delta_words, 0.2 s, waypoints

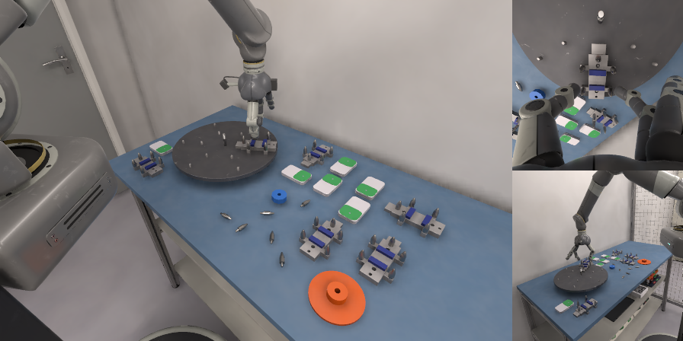R -16 426 788, 1 100 0, 18 0 98, 61, tips 0 -43 176, 30 118 163, 0 41 178, -30 125 156. Base. Camera 556, -3 61 79, 100 5 0

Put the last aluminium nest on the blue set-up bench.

R right 0 tipaway 0 open 1t500500500i500504496r500500500 B500500500
